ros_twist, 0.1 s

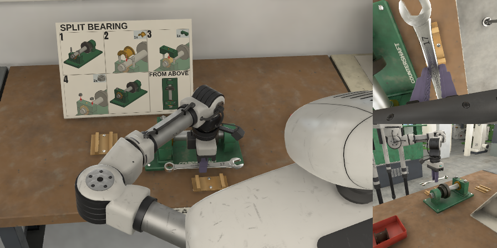R 677 -52 965, 0 0 -100, -95 31 1, 17. Camera -80 343 1908, 67 -30 -68, -39 -92 3

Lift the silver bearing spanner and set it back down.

twist: {linear: {x: -0.018, y: -0.035, z: -0.070}, angular: {x: 0.00, y: 0.00, z: 0.00}}
gripper: {position: 0.000}
